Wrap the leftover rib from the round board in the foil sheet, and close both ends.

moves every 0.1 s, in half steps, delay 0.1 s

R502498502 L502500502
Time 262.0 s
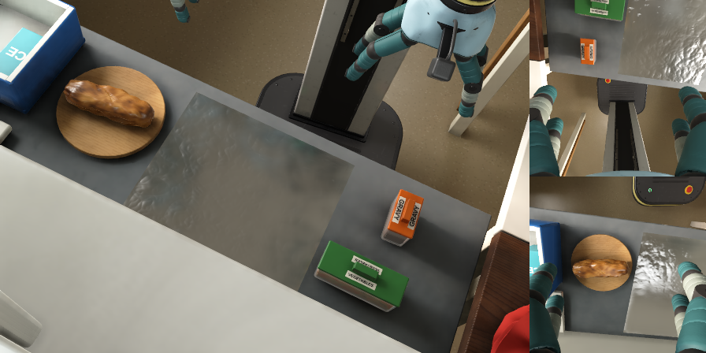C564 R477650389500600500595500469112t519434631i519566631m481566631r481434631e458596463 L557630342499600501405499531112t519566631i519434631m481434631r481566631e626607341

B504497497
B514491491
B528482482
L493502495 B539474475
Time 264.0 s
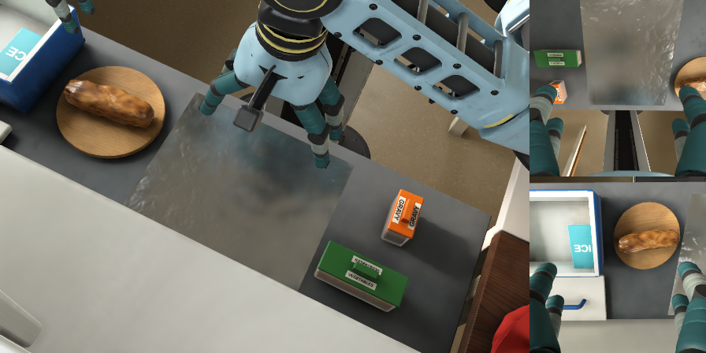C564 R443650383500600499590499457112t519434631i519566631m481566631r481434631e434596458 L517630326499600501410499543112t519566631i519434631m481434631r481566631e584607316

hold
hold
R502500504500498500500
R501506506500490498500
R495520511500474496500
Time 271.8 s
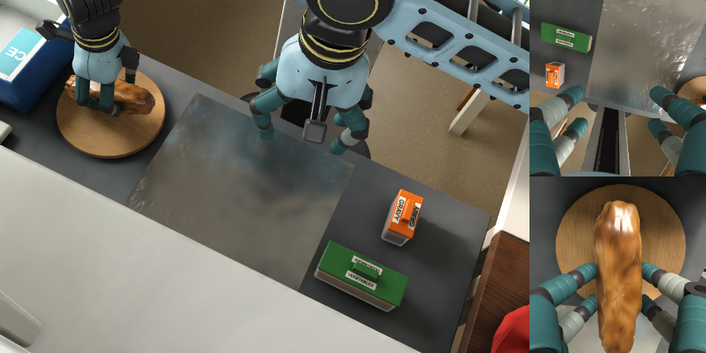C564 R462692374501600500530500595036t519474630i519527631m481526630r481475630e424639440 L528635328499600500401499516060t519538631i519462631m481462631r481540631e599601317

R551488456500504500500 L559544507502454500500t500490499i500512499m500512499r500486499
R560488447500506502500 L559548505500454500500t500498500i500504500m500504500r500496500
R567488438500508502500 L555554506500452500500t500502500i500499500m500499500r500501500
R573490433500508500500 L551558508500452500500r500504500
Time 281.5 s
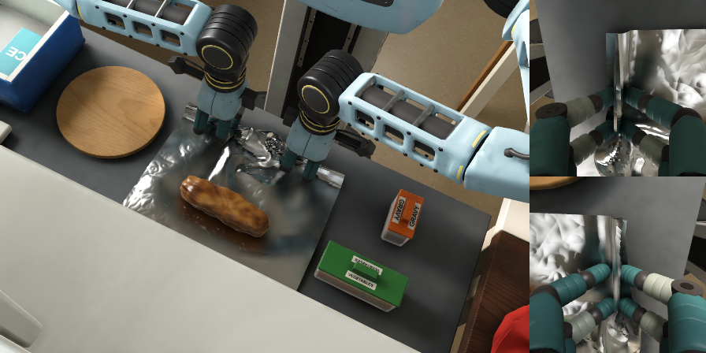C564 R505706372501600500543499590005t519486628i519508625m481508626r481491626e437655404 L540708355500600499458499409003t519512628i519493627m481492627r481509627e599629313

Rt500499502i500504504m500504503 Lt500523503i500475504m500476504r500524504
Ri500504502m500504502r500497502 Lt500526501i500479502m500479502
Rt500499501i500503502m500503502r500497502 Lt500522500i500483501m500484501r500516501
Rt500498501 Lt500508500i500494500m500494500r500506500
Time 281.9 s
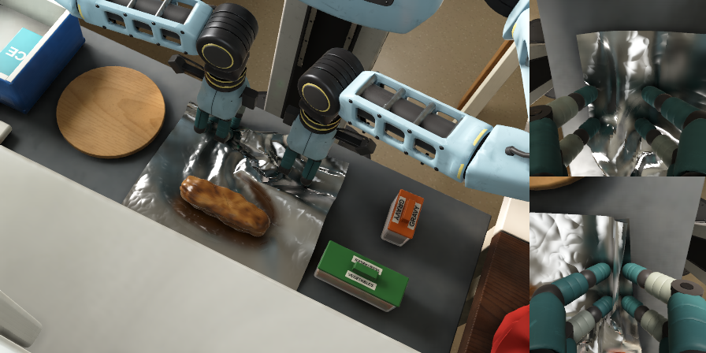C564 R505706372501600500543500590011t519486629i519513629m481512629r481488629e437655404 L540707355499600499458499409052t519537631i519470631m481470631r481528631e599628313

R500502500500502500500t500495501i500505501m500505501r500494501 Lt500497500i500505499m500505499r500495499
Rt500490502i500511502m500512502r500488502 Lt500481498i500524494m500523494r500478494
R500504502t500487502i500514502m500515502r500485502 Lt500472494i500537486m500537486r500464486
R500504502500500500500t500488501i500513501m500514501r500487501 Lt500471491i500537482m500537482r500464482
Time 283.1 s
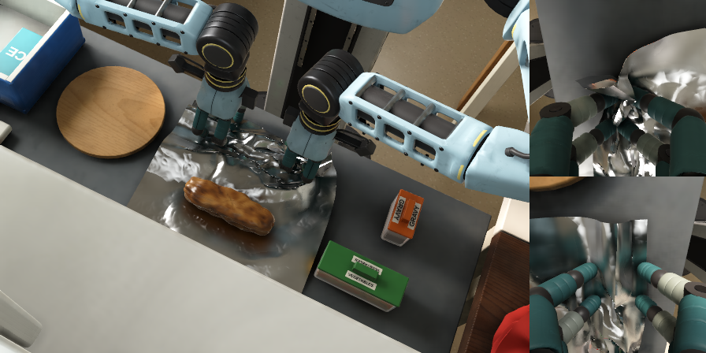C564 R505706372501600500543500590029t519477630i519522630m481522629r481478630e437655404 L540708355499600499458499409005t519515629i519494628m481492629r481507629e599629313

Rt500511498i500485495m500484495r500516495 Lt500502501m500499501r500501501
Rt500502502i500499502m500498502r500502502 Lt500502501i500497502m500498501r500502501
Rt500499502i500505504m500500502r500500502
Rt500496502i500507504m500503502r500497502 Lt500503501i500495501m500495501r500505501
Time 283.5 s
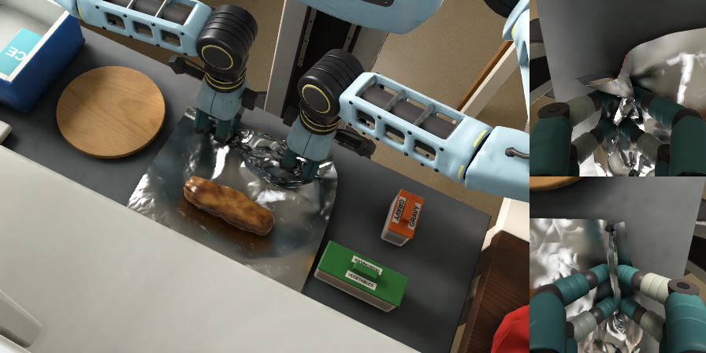C564 R505706372501600500543500590001t519488628i519506626m481508627r481492627e437655404 L540707355499600499458499409009t519516630i519491630m481491630r481508630e599629313

Rt500492502i500512504m500510503r500490503 Lt500505501i500490501m500490501r500510501
Rt500489503i500515504m500514504r500486504 Lt500507501i500487501m500487501r500514501
Rt500490503m500512503r500488503 Lt500506501i500488501m500488501r500513501
Rt500492502i500510502m500510502r500489502 Lt500505501i500490501m500490501r500511501
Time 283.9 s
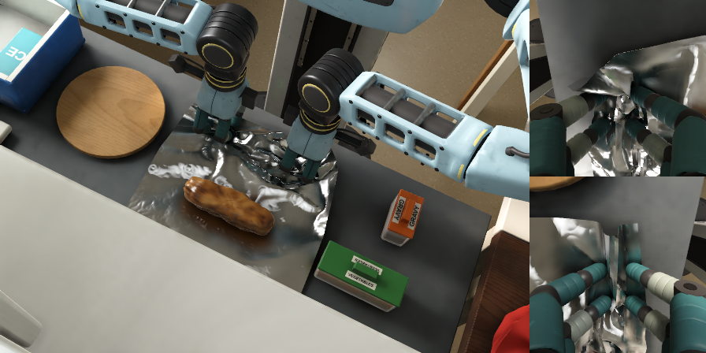C564 R505706372501600500543500590020t519481630i519517630m481517630r481484630e437655404 L540707355499600499458499409022t519520630i519482630m481483630r481517630e599629313

Rt500494502i500508502m500508502r500491502 Lt500504501i500492501m500492501r500508501
Rt500495501m500507501r500492501 Lm500493501r500507501
Ri500505501m500506501r500493501 Lr500506501
Rt500496501
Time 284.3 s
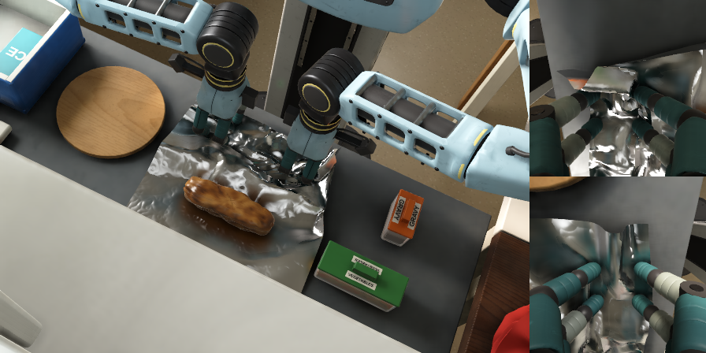C564 R505706372500600500543500590031t519476631i519523631m481524631r481476631e437655404 L540707355499600499458499409032t519523631i519475631m481476631r481524631e599628313

Rm500504501
Rt500502500i500497500m500497500r500503500 Lt500501500i500499500m500498500r500502500
Rt500506499i500490498m500491498r500510498 Lt500496499i500506499m500506499r500494499
Rt500510497i500485496m500486496r500515496 Lt500492498i500512497m500511497r500489497
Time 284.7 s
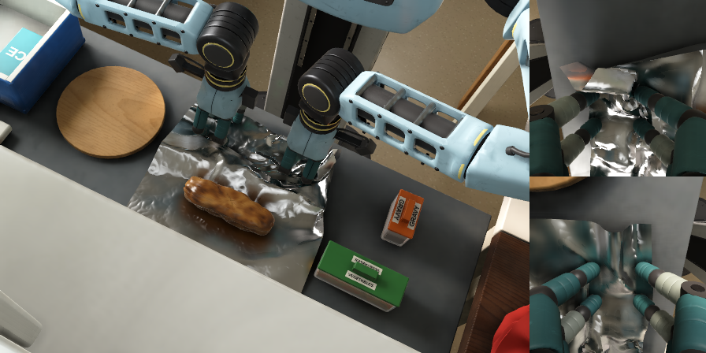C564 R505706372500600500543500590028t519477631i519522631m481522631r481477631e437655404 L540707355499600499458499409031t519523631i519476631m481476631r481524631e599628313

Lt500491497i500514496m500514496r500486496
Rt500504500i500494499m500494499r500506499 Lt500494499m500510498r500490498
Ri500500501m500499501r500501501 Lt500498500i500503500m500503500r500497500
Ri500502502m500502502r500499502 Lt500500501i500499501m500499501r500501501
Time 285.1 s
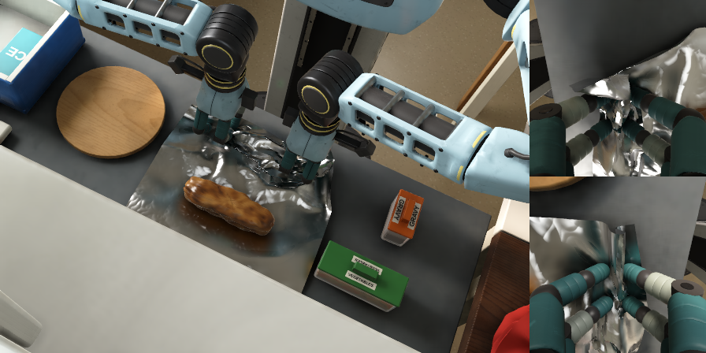C564 R505706371500600500543500590010t519485629i519511628m481512628r481487629e437655404 L540708355500600499458499409010t519514629i519488628m481488628r481512628e599629313

Rt500499501r500498501 Lt500501501i500497502m500497502r500503502
Ri500502501 Li500497502m500497502
Rm500502501r500498501 Lt500501501r500503501
Rt500499501i500502501 Li500498501m500497501
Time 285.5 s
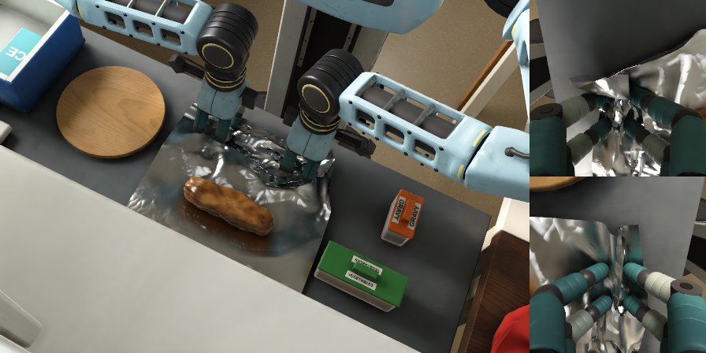C564 R505706372500600500543500590012t519485630i519513630m481513629r481486629e437655404 L540707355499600499458499409013t519515630i519486629m481486629r481514629e599629313

Rr500498501 Lt500501501i500498501r500502501
Ri500502501m500502501 Lr500502501
Rt500501500i500499500m500499500r500501500 Lt500499500i500501500m500501500r500498500
Rt500509497i500487495m500487495r500513495 L500500500t500491497i500513495m500514495r500486495
Rt500518492i500475486m500474486r500526486 Lt500482492i500526487m500526487r500474487
R502502502t500522488i500469479m500468479r500532479 L502498502t500478488i500532480m500532480r500468480
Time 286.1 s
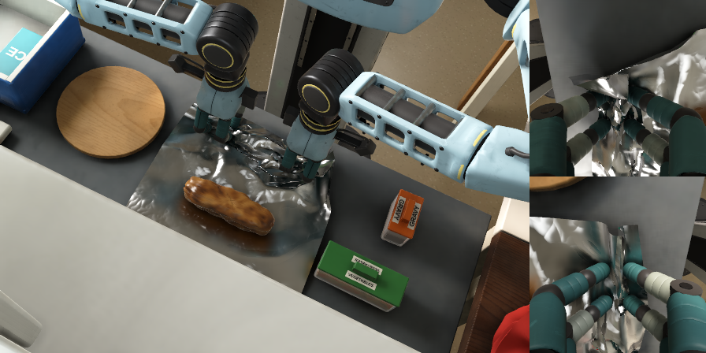C564 R505706372500600500543500590007t519487629i519511629m481511629r481488629e437655404 L540707355500600499458499409009t519513629i519488629m481487629r481512629e599629313

Rt500519490i500473482m500472481r500528481 Lt500481490m500528482
hold
hold
hold
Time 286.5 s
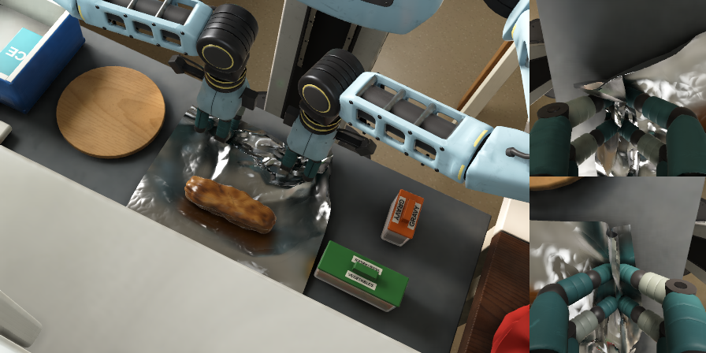C564 R505706372501600500543500590000t519491628i519505627m481507628r481493628e437655404 L540707355499600499458499409000t519509628i519493627m481493628r481507628e599629313

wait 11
R500488500 L500488500
R500474498 L498474498
R498462496 L497462494
R495456493 L497458492i500527482
R493454489 L494456487r500472481
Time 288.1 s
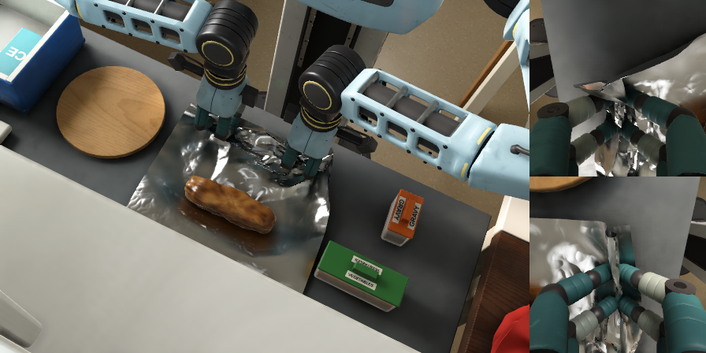C564 R505703371501600500543500590000t519491628i519505627m481507628r481493628e437654404 L539704354499600499458499409000t519509628i519493627m481493628r481507628e600627313

R490454483 L492456483
R490452479 L490454479
R487452475 L487454475t500481489
R487454471 L487454473
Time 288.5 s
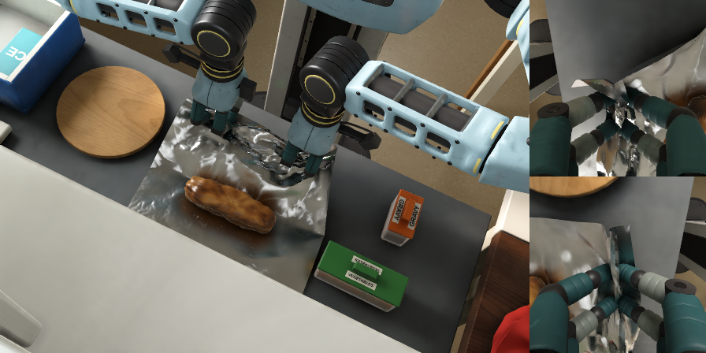C564 R503696369501600500543500590000t519491628i519505627m481507628r481493628e436651402 L538697351499600499458499409000t519509628i519493627m481493628r481507628e601623313

R486458467 L484458470
R484462464e494464481 L484460466
R484464462e492454481 L482464464e504480502
R481468458 L482470462
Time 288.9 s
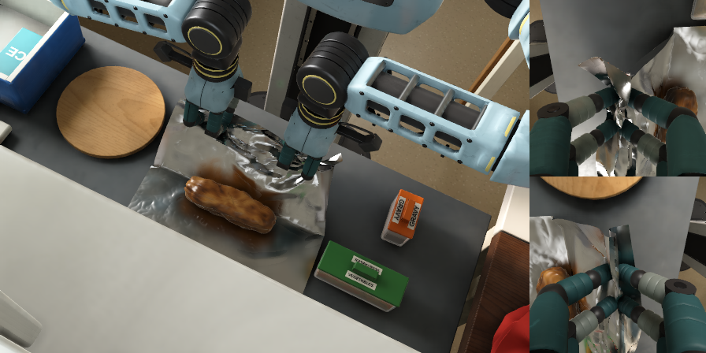C564 R501689363501600500543499590000t519491628i519505627m481507628r481493628e436647399 L536690347499600499458499409000t519509628i519494627m481493628r481507628e602620313

R481472458 L479474460
R481480458 L479482460
R481486460 L481486460
R482490462 L482490462
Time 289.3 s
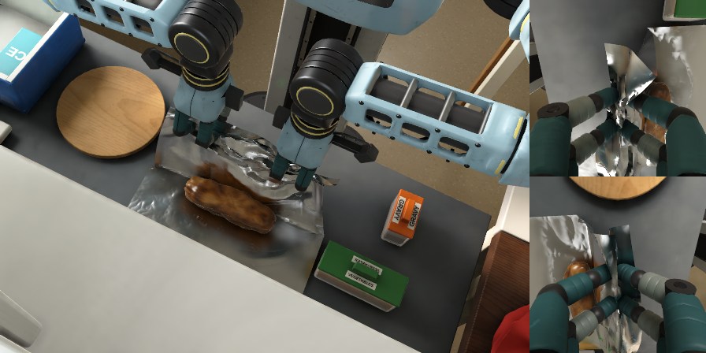C564 R497684355501600501543499590000t519491628i519505627m481507628r481493628e435641396 L532685339500600499458499409000t519509628i519494627m481493628r481507628e602617313

R482494466 L484492466
R487496475 L489494477
hold
hold
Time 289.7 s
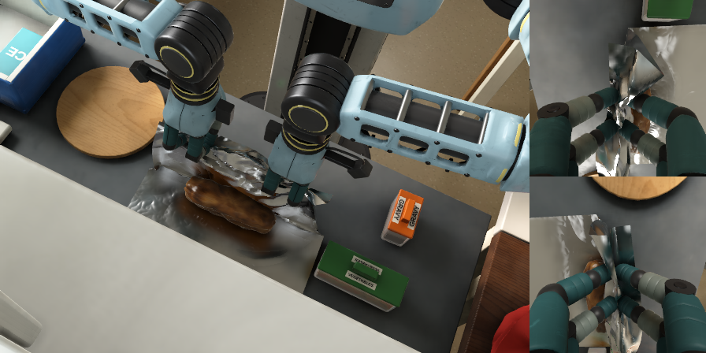C564 R495683350501600501543499590000t519491628i519505627m481507628r481493628e436640395 L530684334500600499458499409000t519509628i519494627m481493628r481507628e602617313

hold
hold
L500500502
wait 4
R495500491 L495500491
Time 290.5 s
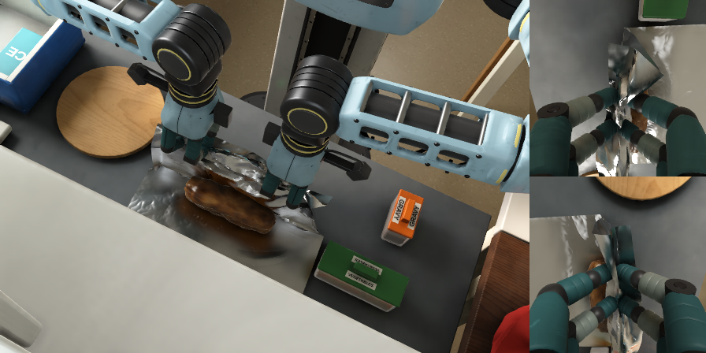C564 R495683350501600500543500590000t519491628i519505627m481507628r481493628e436640395 L530684333499600499458499409000t519509628i519494627m481493628r481507628e602617313

R489500477 L489500477
R482502466 L484502464
R479506460 L481504458
R479512456 L479512456
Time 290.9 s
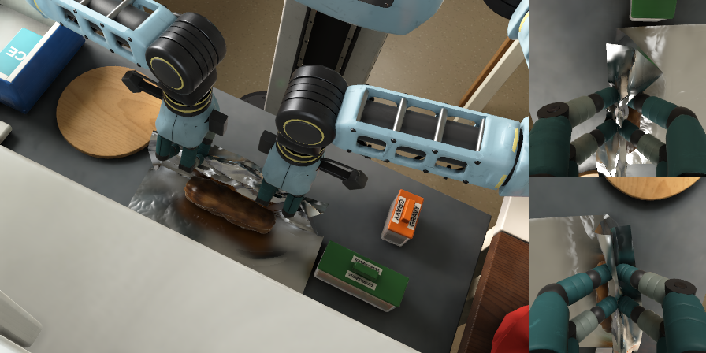C564 R492683345501600501543499590000t519491628i519505627m481507628r481493628e436640394 L527685328500600499458499409000t519509628i519494627m481493628r481507628e601618313

R479518456 L479520456
R481526456 L479528456
R481534460 L479532458
R484542466 L482538464
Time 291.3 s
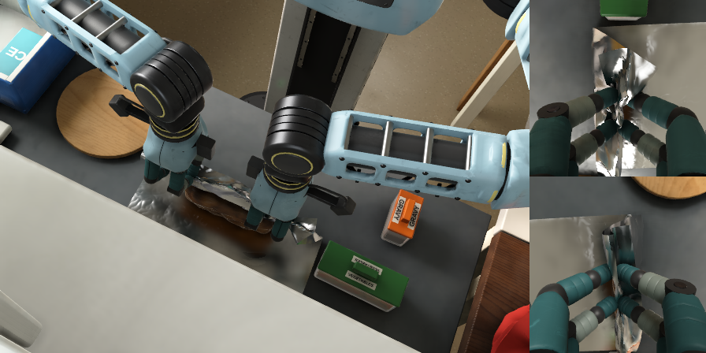C564 R489687337501600501543499590000t519491628i519505627m481507628r481493628e438641392 L524689321500600500458499409000t519509628i519494627m481493628r481507628e598620313

R487546473 L485542472
R490548483 L492546481
R493546491 L495546489
R498544498 L500546498
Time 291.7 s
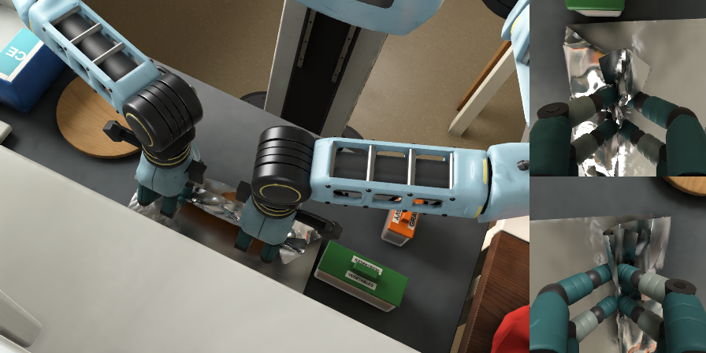C564 R487695334501600501543499590000t519491628i519505627m481507628r481493628e439643392 L522696317500600499458499409000t519509628i519494627m481493628r481507628e596624313

R502542504 L503542506
R505530506 L503530508
hold
hold
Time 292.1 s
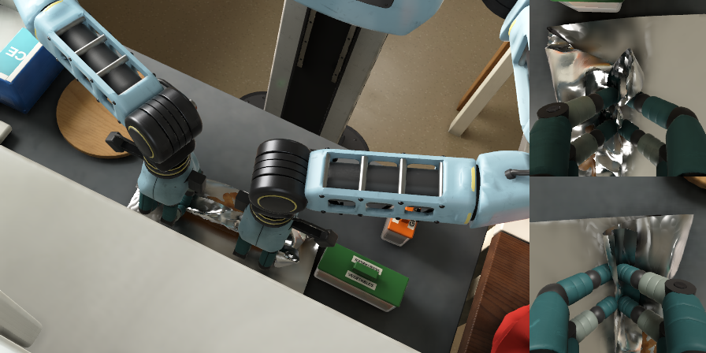C564 R487700334501600500543499590000t519491628i519505627m481507628r481493628e440645392 L522701317500600499458499409000t519509628i519494627m481493628r481507628e595626313

hold
hold
R500490500t500517491i500476485m500475484r500525484 L500490500t500483491i500524485m500525484r500475484
R498482500t500507497i500489495m500488494r500513494 L500482500t500493497i500511495m500512494r500488494
R498474500t500495502i500506502m500505502r500496502 L500474500t500505502i500495502m500496502r500504502
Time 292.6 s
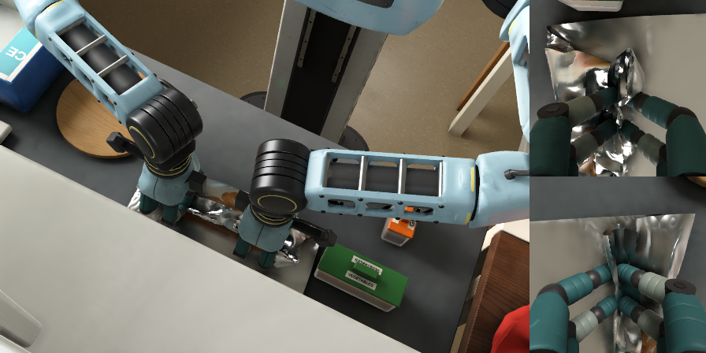C564 R487700334501600500543500590000t519491628i519505627m481507628r481492628e440645392 L522701317499600499458499409000t519509628i519493627m481493628r481507628e595626313

R498472502t500491503i500513504m500511504r500490504 L502472500t500509503i500489504m500489504r500511504e502482498
R500472504t500490503i500515504m500512504r500488504 L502472502t500511503i500487504m500488504r500512504
R502474504t500494501i500510502m500509502r500491502 L502476502t500506501i500491502m500491502r500509502
R502482504t500499500i500504500m500503500r500496500 L502482502m500497500r500503500
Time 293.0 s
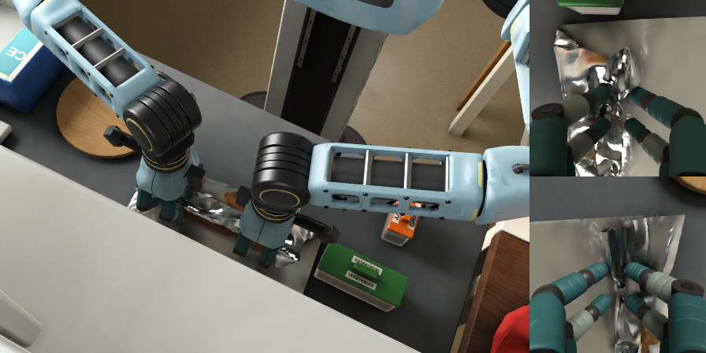C564 R487696334501600500543500590018t519482631i519517631m481516631r481484631e439644392 L522697317499600499458499409018t519518631i519484631m481483631r481516631e596624313

Rr500499500 Li500499500
Ri500499500
hold
hold
R507498507t500487500i500512500m500513500r500488500 L503500510t500512500i500488500m500487500r500513500
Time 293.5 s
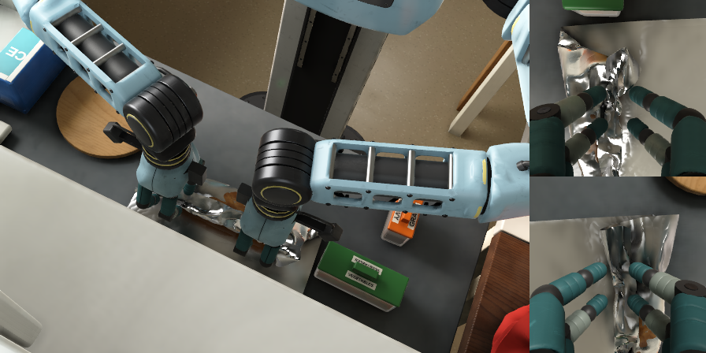C564 R487694334501600500543500590020t519482631i519518631m481518631r481481631e439643392 L522695317499600499458499409021t519518631i519482631m481482631r481518631e596623313

R512496513t500476500i500524500m500524500r500476500 L506500517t500524500i500476500m500475500r500525500
R516496518t500471500i500530500m500530500r500471500 L509498523t500529500i500471500m500470500r500530500
R517498522 L511498527i500478500
R517502524 L511500527
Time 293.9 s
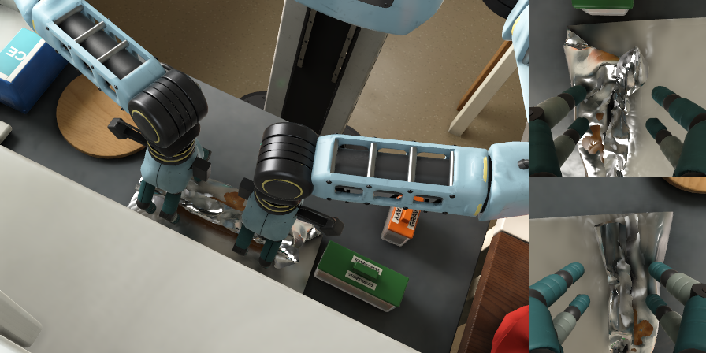C564 R489694336501600500543500590069t519456631i519542632m481542632r481458632e439643392 L523695319499600499458499409070t519544631i519458632m481458631r481542632e597623313

R515504524 L513504527
R513508523 L513508525
R510508521 L512510521
R508508515 L508508515
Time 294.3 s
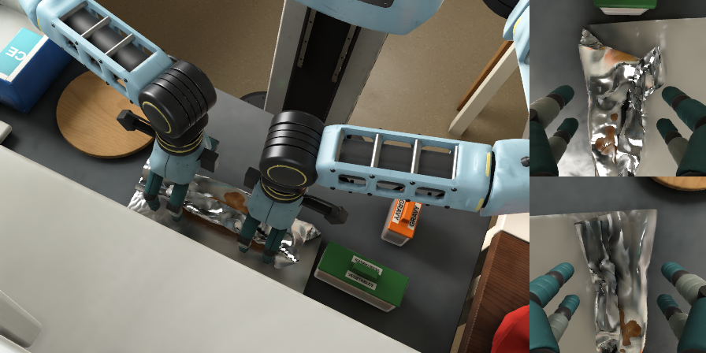C564 R491695340501600500543500590083t519451631i519550631m481550631r481451632e438644394 L525696324499600499458498409083t519550631i519450631m481450631r481550631e598623313

hold
hold
hold
hold
R500508502 L500510502
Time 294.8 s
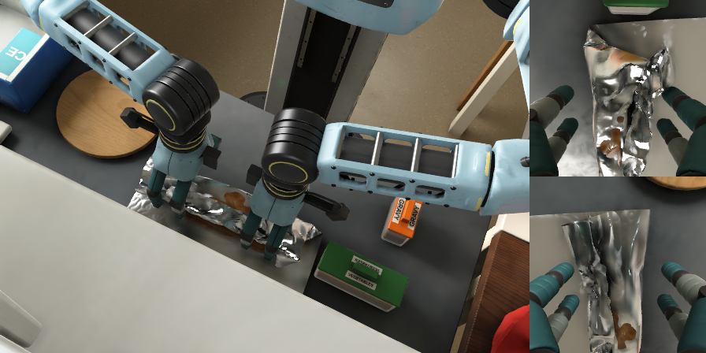C564 R492696341501600500543500590083t519451631i519550631m481550631r481451632e438645394 L525697325499600499458499409083t519550631i519450631m481450631r481550631e598623313

R500520500 L500520500
R500530500 L500530500
R500534500 L502534498
R500534500 L500534498
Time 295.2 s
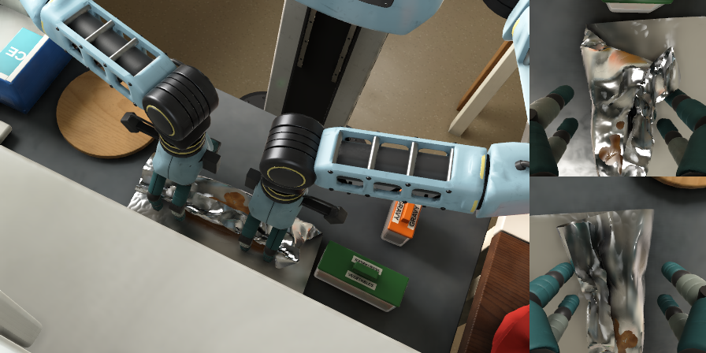C564 R492699340501600500543499590083t519451631i519550631m481550631r481451632e438646394 L525700325500600499458499409083t519550631i519450631m481450631r481550631e598625313

R500532502 L500530500
R500522502 L500520500
hold
hold
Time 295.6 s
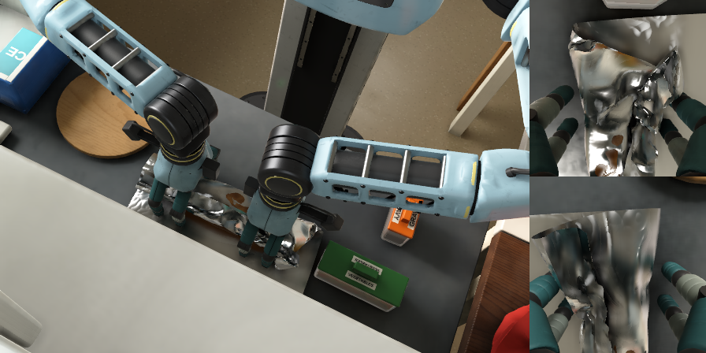C564 R492704340501600500543499590083t519451631i519550631m481550631r481451632e439648395 L525705324500600499458499409083t519550631i519450631m481450631r481550631e597627313

R500500502
hold
hold
R505500507t500506500i500494500m500494500r500505500 L503500510t500494500i500505500m500506500r500494500
R508498515t500512500i500488500m500488500r500511500 L506500515t500488500i500511500m500512500r500488500
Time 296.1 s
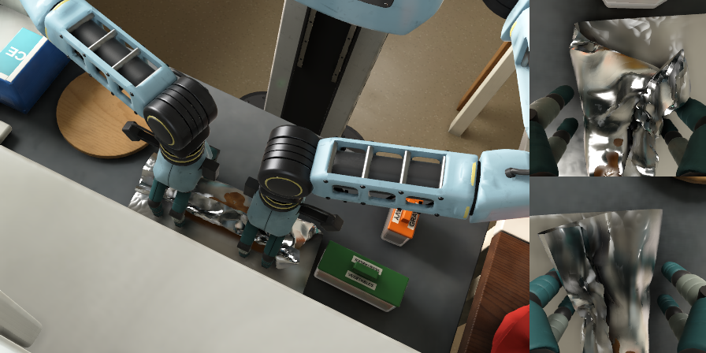C564 R491704341501600500543500590081t519452631i519549631m481549631r481451632e439648395 L525705324499600499458499409082t519549631i519451631m481451631r481549631e597627313

R510498521t500512500i500488500m500488500 L511500523t500488500i500511500m500512500r500488500
R513498525t500510500i500489500m500489500r500510500 L513498527t500494500i500511500m500511500r500489500
R515498528t500505500i500495500m500495500r500504500 L515498528t500495500i500504500m500505500r500495500
R516500530i500496500m500496500r500504500 L516498530t500496500i500505500m500504500r500496500
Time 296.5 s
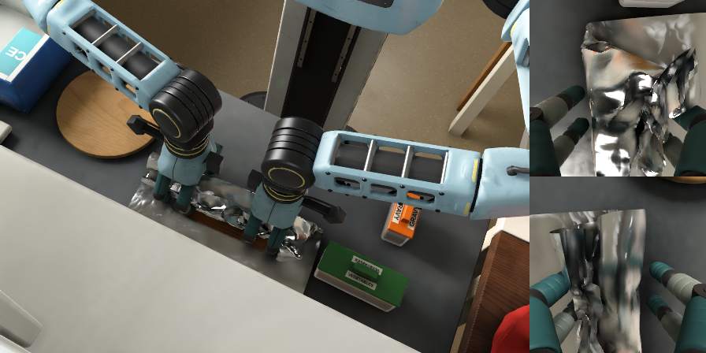C564 R493704343501600500543500590056t519464631i519537631m481537631r481462632e438648396 L526705327499600499458499409060t519538631i519462631m481463631r481537631e598627313

R516500532t500503500i500496500m500496500r500504500 L516498532i500504500m500505500r500495500
R516500532t500507499i500489499m500489499r500511499 L514498533t500493499i500512498m500512498r500488498
R518500532t500512498i500483497m500483497r500517497 L514500533t500488498i500518497m500518497r500482497
R518498534i500487498m500487498r500513498 L516500532t500490499i500513498m500513498r500487498
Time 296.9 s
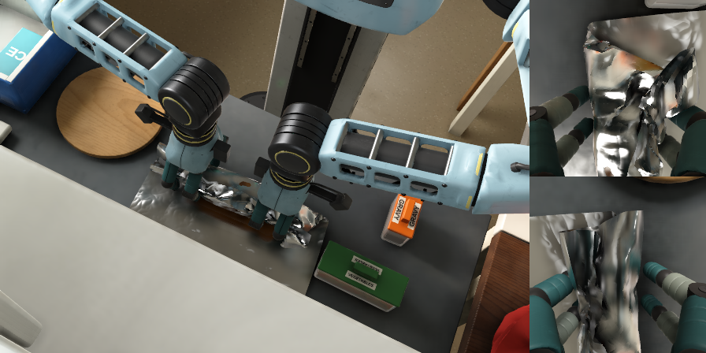C564 R496704349501600500543500590038t519472630i519527630m481527630r481471631e438649397 L529705333499600499458498409040t519529630i519473630m481474630r481527630e599627313

R518498532i500493499m500493499 L516500534e504498500
R516498532t500503500i500498500r500506499 L516498532t500497500i500502500m500506499r500494499
R516498530t500501501i500501501m500495500r500505500 L516498532t500499501i500500501m500506500r500494500
R514500531t500500501i500502501m500496500r500504500 L516498530i500498501m500505500r500495500
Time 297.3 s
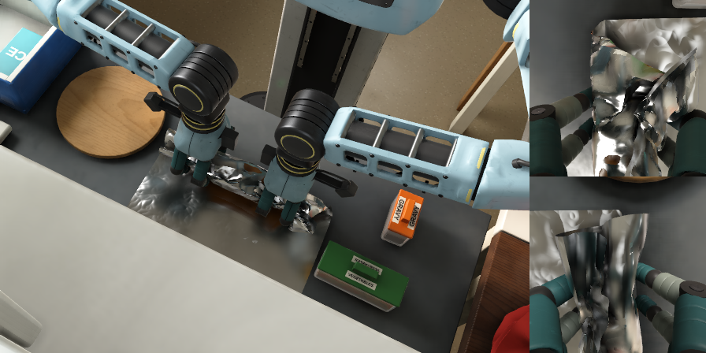C564 R498704353500600500543500590026t519478629i519520629m481526630r481472631e437650398 L531705337499600499458498409028t519523630i519479629m481474630r481526630e600627313

R513500529 L515500528m500504500r500496500
R511500525m500497500 L513500525
R508500517
Ri500501501m500498500r500503500 L505500509i500499500
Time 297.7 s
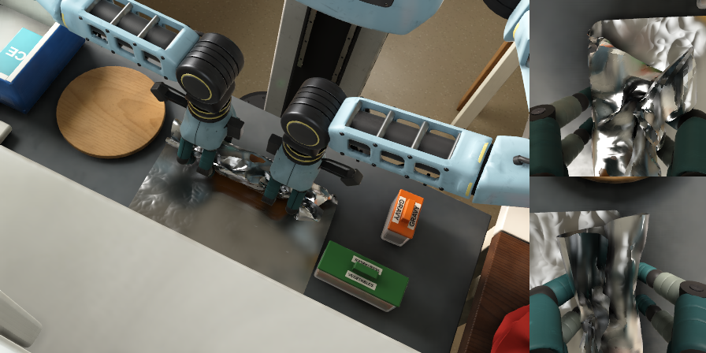C564 R500704358501600500543500590028t519478630i519522630m481525631r481472631e437650399 L533705342499600499458498409029t519523631i519478630m481474631r481526631e600628313

hold
Ri500501500
Ri500501500 Lm500503499r500496499
Lt500501500i500499500
hold
Rt500497501i500503501m500501500r500499500 Lt500503501i500497501m500501500r500499500
Rt500483504i500517503m500514503r500487502 Lt500516503i500483503m500487503r500513503
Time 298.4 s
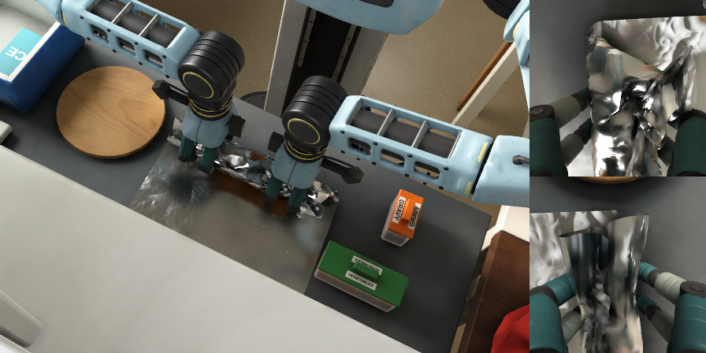C564 R500704358501600500543500590029t519478630i519523631m481526631r481472632e437651400 L534705342500600499458499409031t519524631i519476630m481474631r481526631e600628313

Rt500466502i500533502m500531501r500471501 Lt500532502i500467502m500470502r500531502
Rt500464499i500537499m500535499r500467499 Lt500533499i500464499m500464499r500536499
Rm500526497 Lt500524497
hold
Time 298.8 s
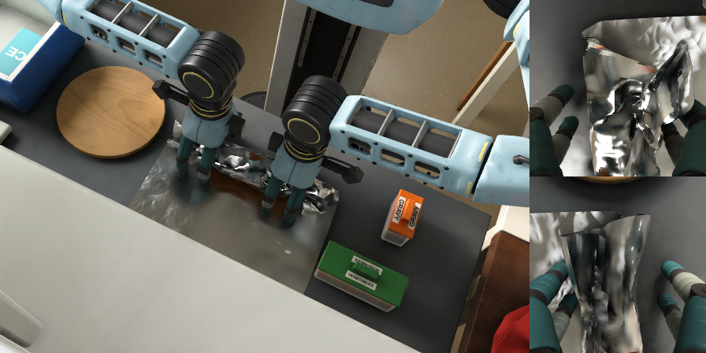C564 R500704358501600500543500590103t519440632i519559633m481558632r481442632e437651400 L534705342499600499458499409102t519559632i519441632m481441633r481559633e600628313

Rt500496499r500494499
hold
Li500499500
hold
R498494498 L498494496
R492486487 L492484487
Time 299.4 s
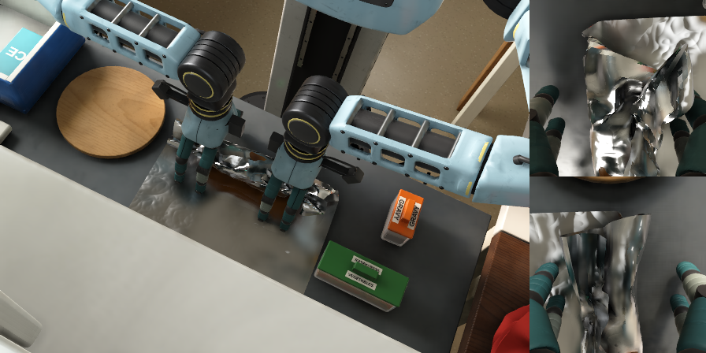C564 R500704358501600500543500590112t519436631i519564631m481564631r481435631e437651400 L534705342499600499458499409111t519564631i519436631m481436631r481564631e600628313

R488474481 L488472479
R490462481 L490462483
R494450487 L495452489
R497444492 L497446492
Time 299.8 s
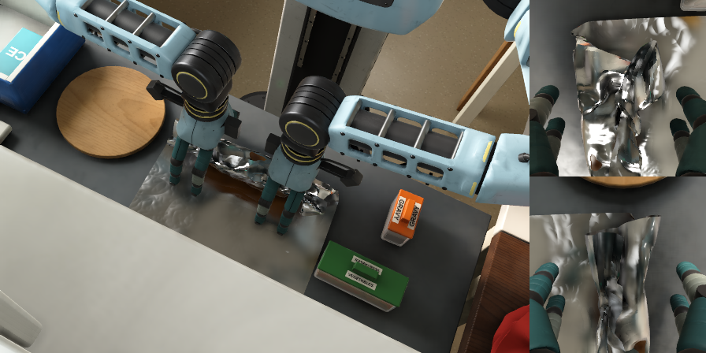C564 R498700355501600500543500590112t519436631i519564631m481564631r481435631e437649399 L532701339500600499458499409111t519564631i519436631m481436631r481564631e600626313

R497440492e496470486 L497444492e506468501
R495444489 L494446487
R490448479 L490450481
R487456471 L487456473
